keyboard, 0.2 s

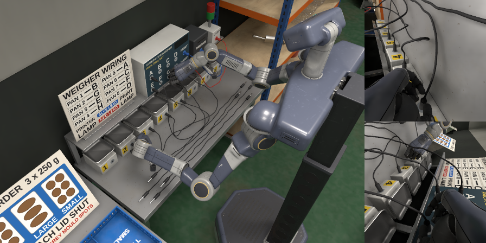R -49 1014 1216, -56 70 43, -61 0 -79, 9, tips 17 30 107, 18 64 108, 6 43 73, -10 40 65, -22 40 58. L -230 1203 939, -65 69 32, -60 -21 -78, 10, tips 18 -29 107, 18 -65 108, 6 -43 73, -10 -40 64, -21 -39 56. Base. Camera 1236, 0 74 68, 100 1 0

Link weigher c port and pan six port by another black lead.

R> r1 ring 0 0 1 L> x1 thumb 0 0 -1 index 0 1 0 middle 0 -1 1 little 0 0 1
